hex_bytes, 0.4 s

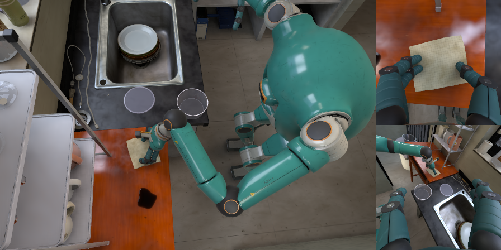R 118 546 629, -53 50 -68, -84 -33 42, 126, tips 0 -75 146, 12 74 147, -12 74 147. L -117 882 287, -48 87 -11, -10 7 99, 67, tips 0 44 146, 12 -40 147, -12 -40 147. Camera 916, 5 91 40, 100 -5 0

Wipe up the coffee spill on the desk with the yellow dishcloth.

8008008008008008000008008008008008008008008008007F956082C8117E57EF794800800800800800800800800800
